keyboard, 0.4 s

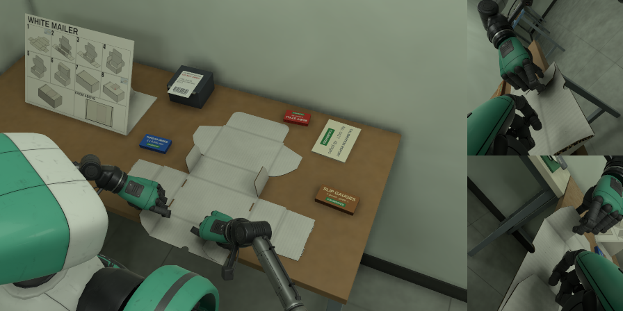R -112 1088 632, -1 96 27, -90 -13 41, 28, tips 16 17 107, 16 76 108, 6 44 74, -10 40 66, -21 39 60. L -267 1054 704, 23 96 16, -90 14 40, 28, tips 16 -17 107, 16 -76 108, 6 -43 74, -10 -40 66, -22 -39 60. Base. Camera 1094, -4 76 65, 100 6 0

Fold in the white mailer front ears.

R> z4 L> d31 r9 s15 x1 thumb -1 -1 -1
